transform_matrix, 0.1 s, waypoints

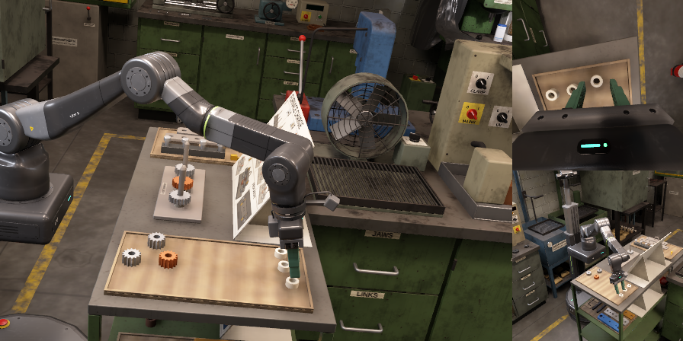R 746 -379 64, 23 -2 -97, -8 -100 0, 45. Base. Camera 540 -1416 737, 9 91 -41, 99 -3 13
matrix: 0.969 -0.080 0.234 0.746 -0.078 -0.997 -0.018 -0.379 0.234 0.000 -0.972 0.064; gripper: 0.045
base: 0.000 0.000 0.000

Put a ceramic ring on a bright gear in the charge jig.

matrix: 0.968 -0.080 0.237 0.746 -0.078 -0.997 -0.020 -0.377 0.238 0.001 -0.971 0.055; gripper: 0.042
base: 0.001 -0.001 -0.001
